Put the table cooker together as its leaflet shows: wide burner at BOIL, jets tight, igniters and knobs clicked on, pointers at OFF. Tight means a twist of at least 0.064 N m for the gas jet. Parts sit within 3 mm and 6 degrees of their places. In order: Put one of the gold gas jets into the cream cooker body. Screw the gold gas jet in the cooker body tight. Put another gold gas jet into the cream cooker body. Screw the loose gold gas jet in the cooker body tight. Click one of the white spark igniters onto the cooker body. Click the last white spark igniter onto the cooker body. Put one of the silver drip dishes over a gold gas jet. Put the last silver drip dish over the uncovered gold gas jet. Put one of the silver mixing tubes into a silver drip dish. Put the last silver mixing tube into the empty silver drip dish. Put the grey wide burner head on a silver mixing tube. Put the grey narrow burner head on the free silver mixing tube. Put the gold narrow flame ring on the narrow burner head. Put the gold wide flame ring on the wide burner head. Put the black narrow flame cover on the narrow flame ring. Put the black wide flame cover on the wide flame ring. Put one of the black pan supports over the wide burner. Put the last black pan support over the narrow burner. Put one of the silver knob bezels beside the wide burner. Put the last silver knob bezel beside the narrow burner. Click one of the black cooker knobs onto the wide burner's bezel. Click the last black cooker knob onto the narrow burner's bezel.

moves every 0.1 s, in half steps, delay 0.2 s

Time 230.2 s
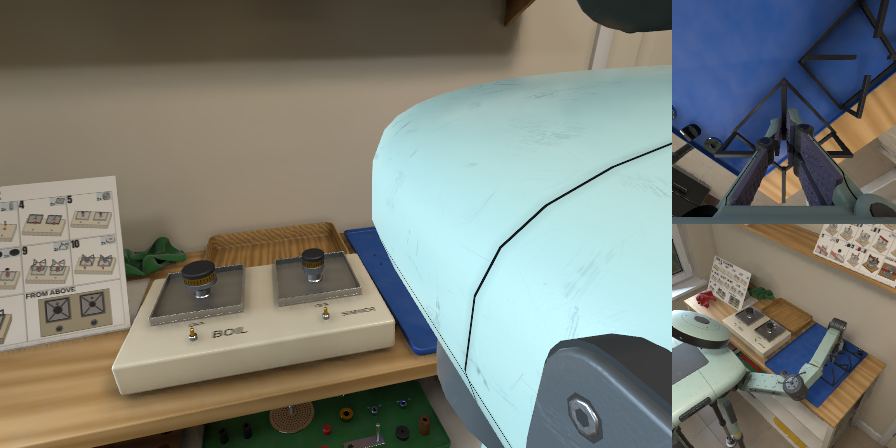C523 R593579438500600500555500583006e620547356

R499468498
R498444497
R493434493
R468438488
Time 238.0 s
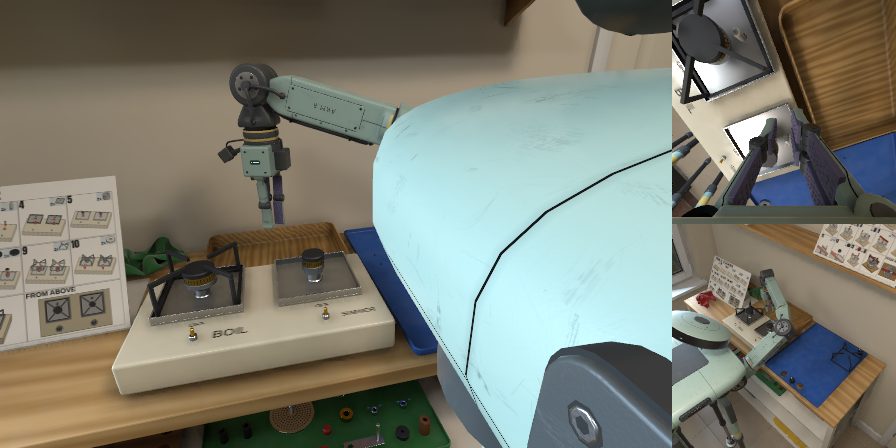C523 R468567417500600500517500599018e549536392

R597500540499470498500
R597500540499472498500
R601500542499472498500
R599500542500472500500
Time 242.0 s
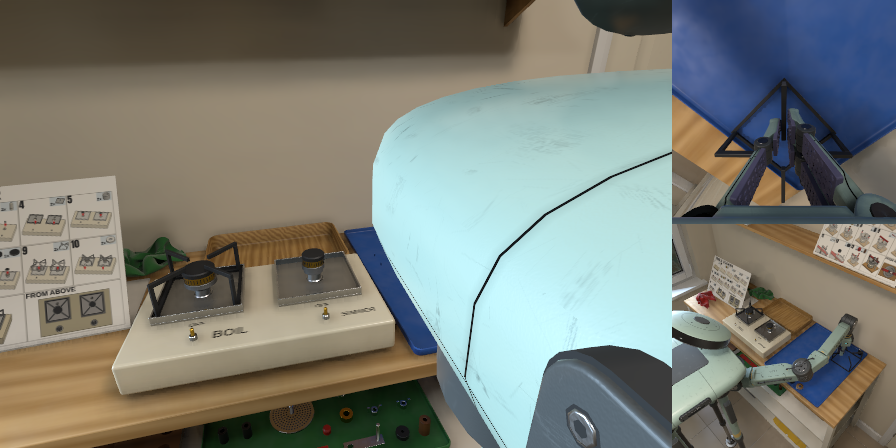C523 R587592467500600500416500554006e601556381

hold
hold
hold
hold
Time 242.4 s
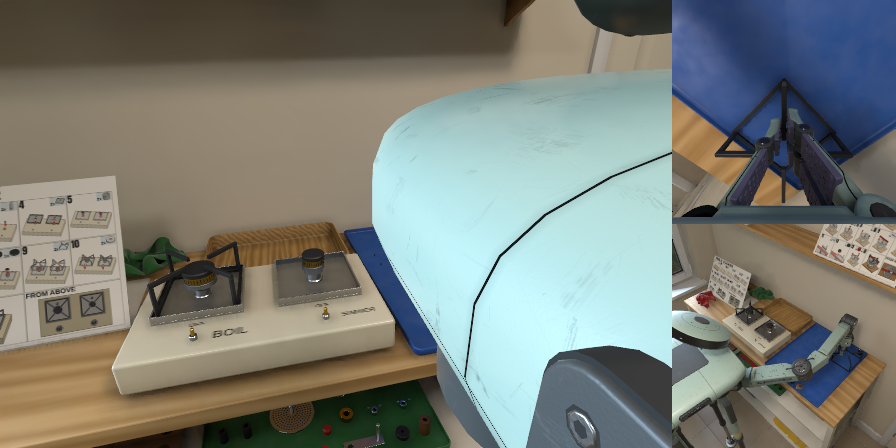C523 R587592467500600500416500554006e601556381

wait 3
R500486500
R500470500
R498444501
R495424496
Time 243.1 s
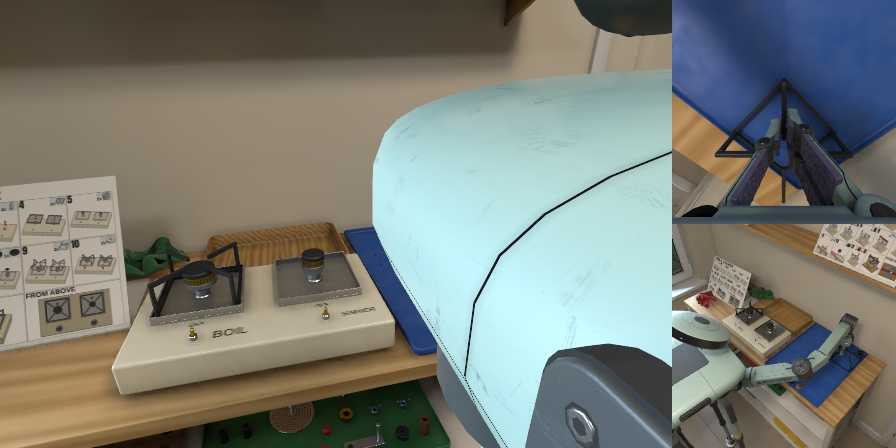C523 R587590467500600499416500554006e600555381

R477424480
R455434463
R439444450502500499500
R434450446
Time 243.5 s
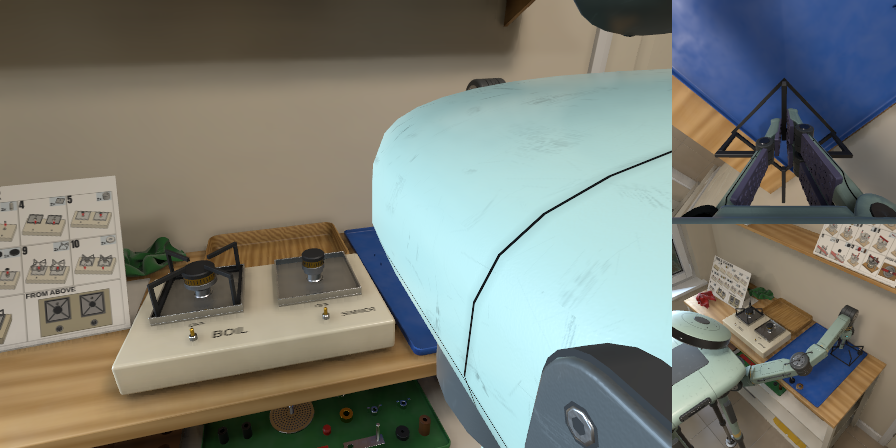C523 R583576464500600500416500554006e596548381

R432452442
R434452446
R431452445
R431456445
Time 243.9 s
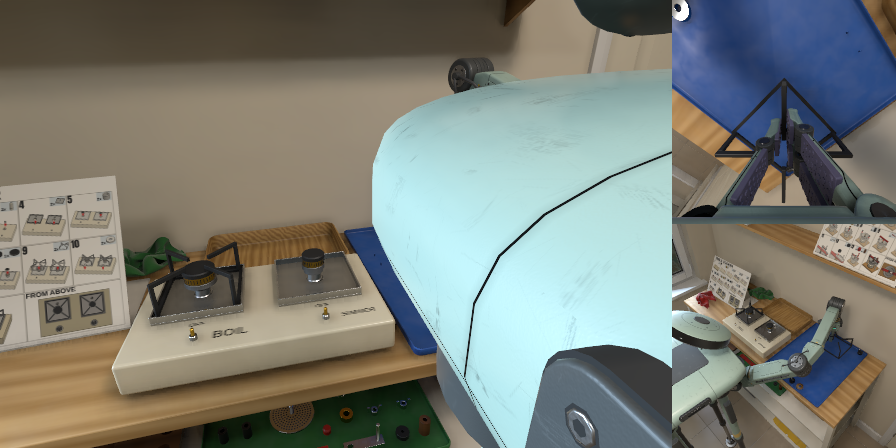C523 R570566453501600500416500555006e600543377

R427464446
R422474446
R418488447
R416496448
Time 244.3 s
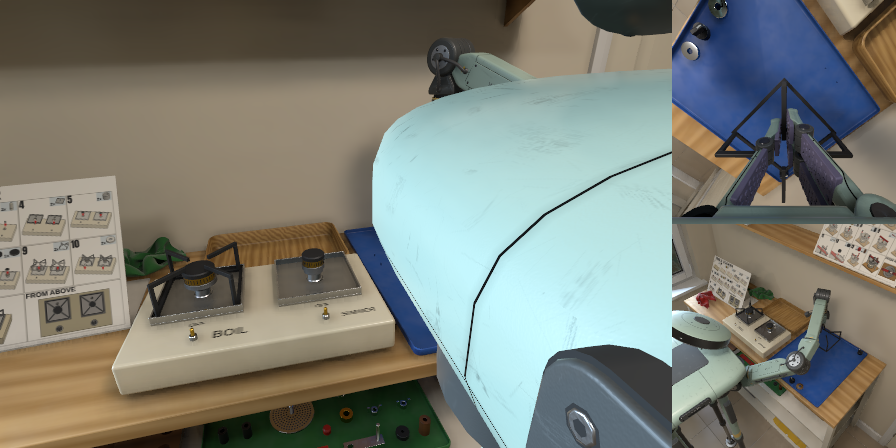C523 R555558441500600500416500554006e599538374

R415498449
R415500449500502500500
R415500449
R415498449
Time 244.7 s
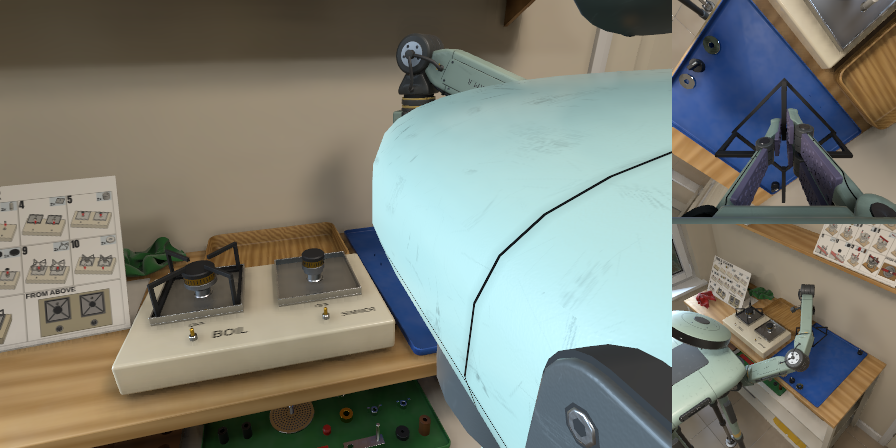C523 R537557430501600500416501555006e597536375

R416498448e471480507
R415500446e468478507
R414500445e462480509
R415498446501502502500e459480511
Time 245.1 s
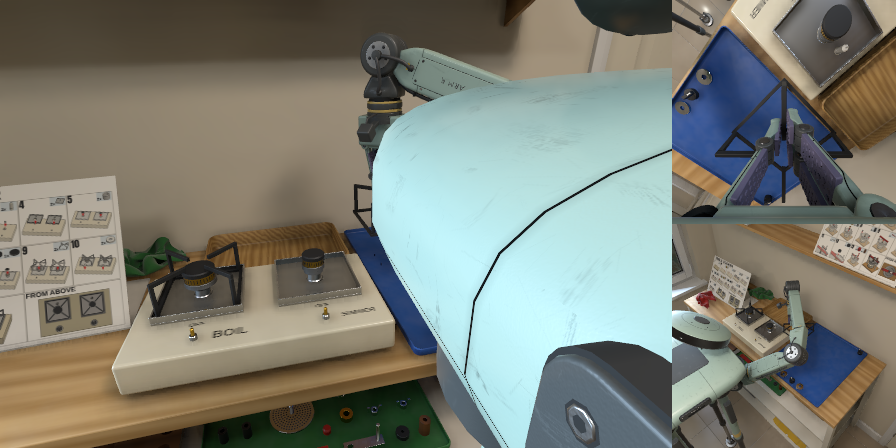C523 R519557419501600500417501555006e591533377

R417498450e455480512
R417498450e448494523
R417498450500500500500e441508531
R414500448
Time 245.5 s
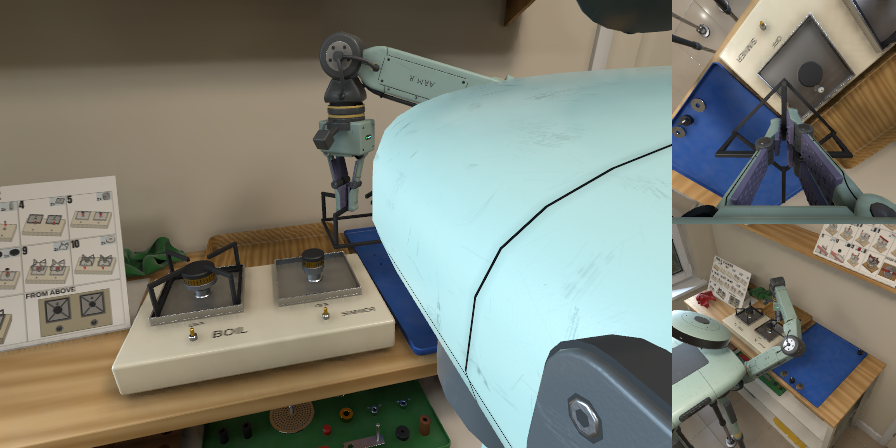C523 R502558408500600500417500556006e582528379

R417504450
R425510454e440512526
R454536471e465534531
R480562489
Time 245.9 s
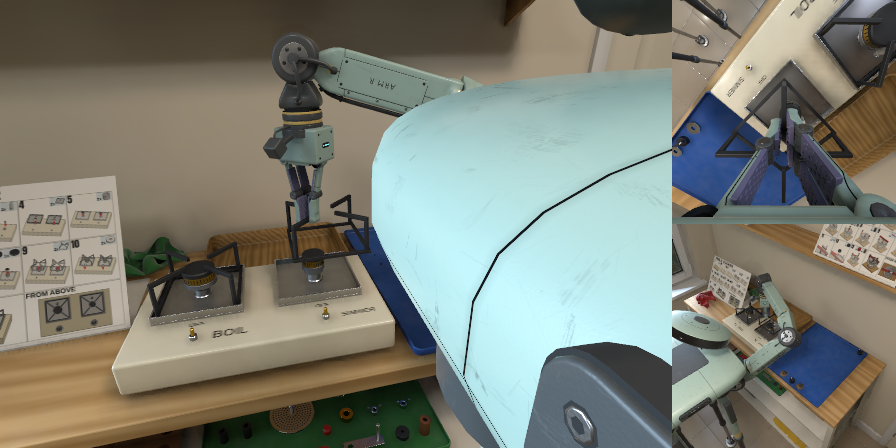C523 R484558398501600500417500556006e569528384

R497558499
R500538500
R500516500
hold
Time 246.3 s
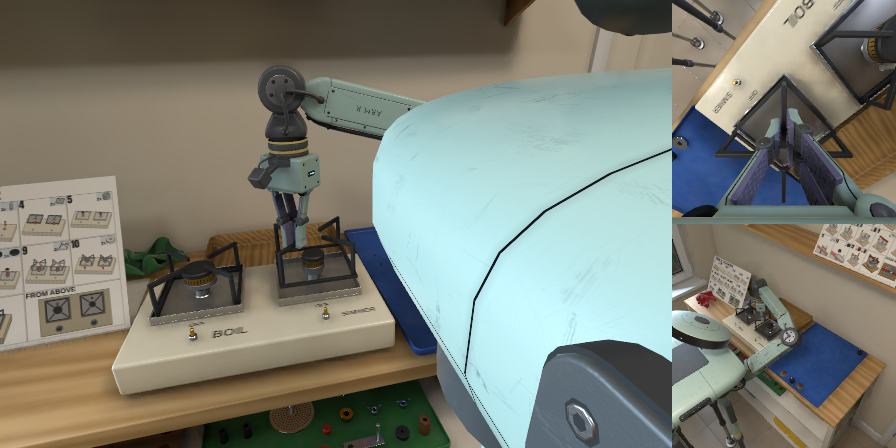C523 R480569395500600500417500556006e565535389

hold
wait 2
R502502499
R502508499500502500500
R502510499
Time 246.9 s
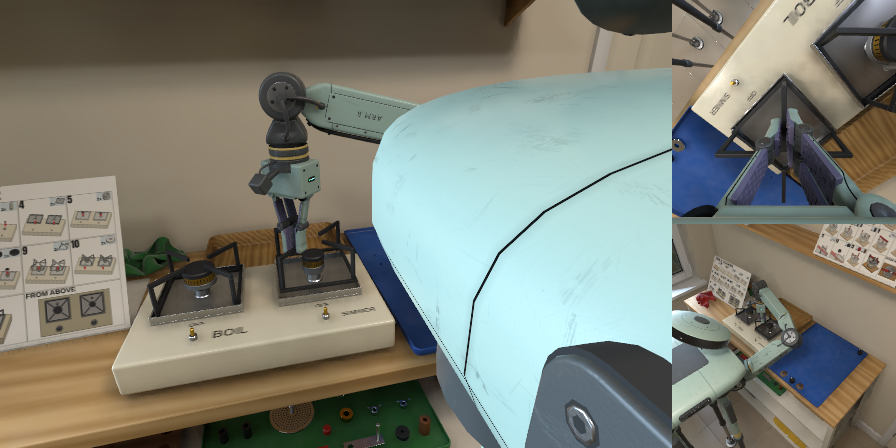C523 R480571395500600500417500556006e566536389

R500510500
R499508498
R499508498
R500510500
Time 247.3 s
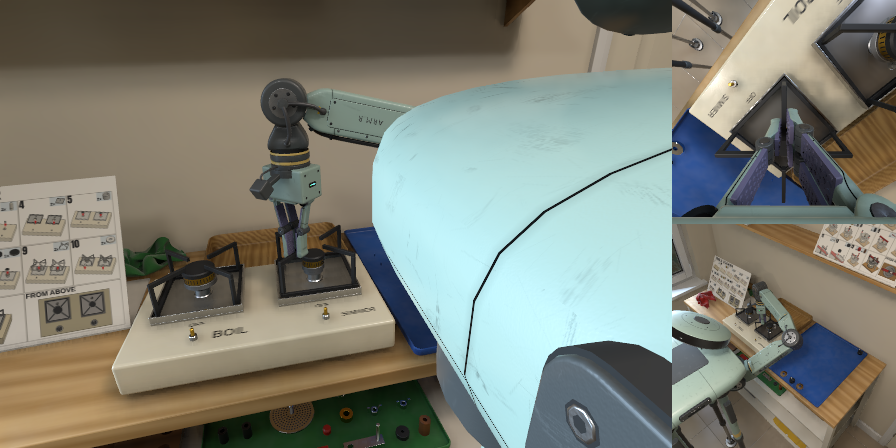C523 R480573395500600500418500557006e567537390

R501510502
hold
hold
hold
